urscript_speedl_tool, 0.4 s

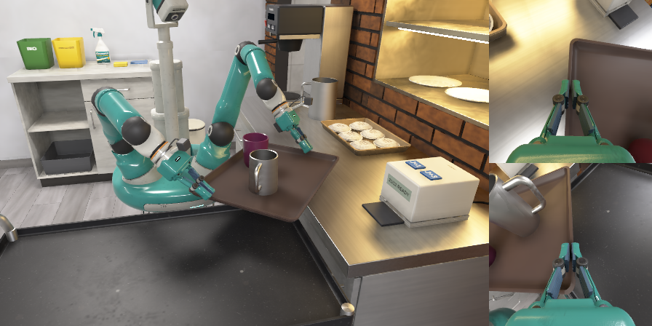R -95 466 801, 74 64 -20, -45 26 -85, 3. L 206 467 1094, 56 73 -39, -44 -13 -89, 4. Camera 535, 0 43 90, 100 0 0

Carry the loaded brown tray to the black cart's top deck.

speedl(in_tool([-0.045, 0.148, -0.111, -0.28, 0.11, 0.25]), a=5) # right
rq_move(255) # right
speedl(in_tool([0.008, 0.217, 0.048, -0.25, -0.06, 0.29]), a=5) # left
rq_move(254) # left
